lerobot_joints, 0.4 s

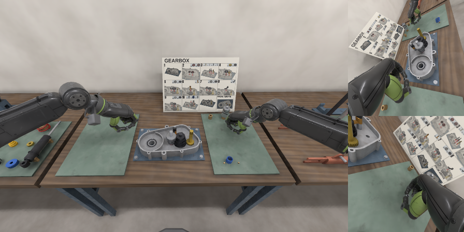R joints 75 59 -87 89 82 -45 1, 552 -285 26, -3 -2 -100, 86 51 -4, 0, tips 17 35 106, 19 55 108, 7 44 66, -10 42 59, -21 41 53. L joints 78 59 -76 107 90 -58 -9, 480 186 119, -1 0 -100, -58 81 0, 0, tips 18 -35 106, 19 -56 108, 6 -44 68, -10 -41 61, -21 -41 55. Torso joints 336. Base. Head 0 43. Camera 105 0 542, 73 0 -68, 0 -100 0
{"right_j1.pos": 75.3, "right_j2.pos": 58.5, "right_j3.pos": -87.5, "right_j4.pos": 89.1, "right_j5.pos": 82.1, "right_j6.pos": -44.8, "right_j7.pos": 0.7, "right_grip.pos": 0, "right_thumb_x.pos": 17.4, "right_thumb_y.pos": 34.9, "right_thumb_z.pos": 105.9, "right_index_x.pos": 18.7, "right_index_y.pos": 54.8, "right_index_z.pos": 108.2, "right_middle_x.pos": 6.6, "right_middle_y.pos": 44.3, "right_middle_z.pos": 65.9, "right_ring_x.pos": -10.4, "right_ring_y.pos": 42.1, "right_ring_z.pos": 58.9, "right_little_x.pos": -21.2, "right_little_y.pos": 40.6, "right_little_z.pos": 53.3, "left_j1.pos": 77.7, "left_j2.pos": 58.9, "left_j3.pos": -76.2, "left_j4.pos": 107.0, "left_j5.pos": 90.3, "left_j6.pos": -58.2, "left_j7.pos": -8.7, "left_grip.pos": 0, "left_thumb_x.pos": 17.8, "left_thumb_y.pos": -35.0, "left_thumb_z.pos": 106.3, "left_index_x.pos": 18.6, "left_index_y.pos": -55.9, "left_index_z.pos": 107.9, "left_middle_x.pos": 6.5, "left_middle_y.pos": -43.7, "left_middle_z.pos": 67.8, "left_ring_x.pos": -9.6, "left_ring_y.pos": -41.2, "left_ring_z.pos": 60.6, "left_little_x.pos": -21.4, "left_little_y.pos": -40.6, "left_little_z.pos": 54.7, "t1.pos": 336.1, "forward.pos": 0.0, "left.pos": 0.0, "turn_left.pos": 0.0, "pan.pos": 0.0, "tilt.pos": 43.0}

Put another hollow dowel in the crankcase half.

{"right_j1.pos": 79.3, "right_j2.pos": 56.6, "right_j3.pos": -84.5, "right_j4.pos": 89.9, "right_j5.pos": 87.5, "right_j6.pos": -51.7, "right_j7.pos": -6.2, "right_grip.pos": 0, "right_thumb_x.pos": 18.0, "right_thumb_y.pos": 38.0, "right_thumb_z.pos": 104.7, "right_index_x.pos": 19.2, "right_index_y.pos": 50.9, "right_index_z.pos": 106.2, "right_middle_x.pos": 6.6, "right_middle_y.pos": 44.3, "right_middle_z.pos": 65.8, "right_ring_x.pos": -10.6, "right_ring_y.pos": 42.2, "right_ring_z.pos": 58.7, "right_little_x.pos": -20.8, "right_little_y.pos": 40.6, "right_little_z.pos": 53.2, "left_j1.pos": 77.7, "left_j2.pos": 58.9, "left_j3.pos": -76.2, "left_j4.pos": 107.0, "left_j5.pos": 90.3, "left_j6.pos": -58.2, "left_j7.pos": -8.7, "left_grip.pos": 0, "left_thumb_x.pos": 18.2, "left_thumb_y.pos": -37.3, "left_thumb_z.pos": 105.5, "left_index_x.pos": 19.2, "left_index_y.pos": -52.8, "left_index_z.pos": 106.5, "left_middle_x.pos": 6.5, "left_middle_y.pos": -43.8, "left_middle_z.pos": 68.0, "left_ring_x.pos": -9.7, "left_ring_y.pos": -40.8, "left_ring_z.pos": 59.9, "left_little_x.pos": -21.1, "left_little_y.pos": -40.7, "left_little_z.pos": 54.7, "t1.pos": 336.1, "forward.pos": -0.2, "left.pos": -0.2, "turn_left.pos": 0.0, "pan.pos": 0.1, "tilt.pos": 43.0}
